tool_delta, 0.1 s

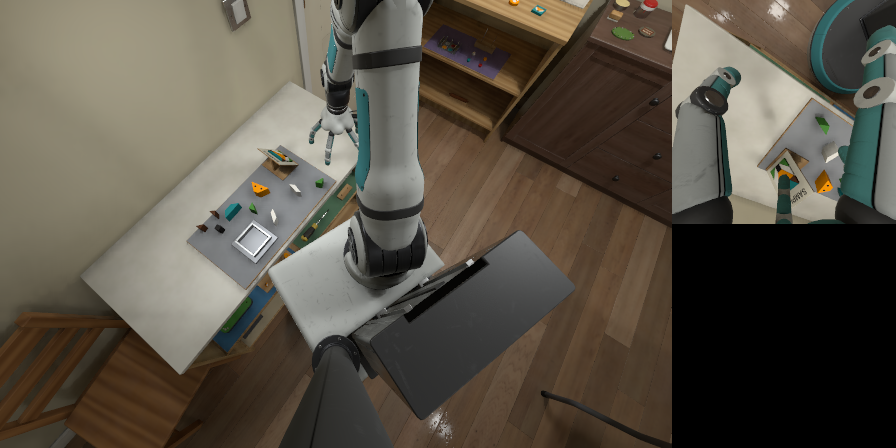R 4 742 585, 0 100 0, -84 0 -55, 154, tips 0 -85 147, 113 -37 129, 50 69 147, -50 69 147, -113 -37 129. Camera 896, 0 93 36, 100 0 0

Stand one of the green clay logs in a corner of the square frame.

R502505500500500503483t500510500i500500500m494492500r506492500l500500500
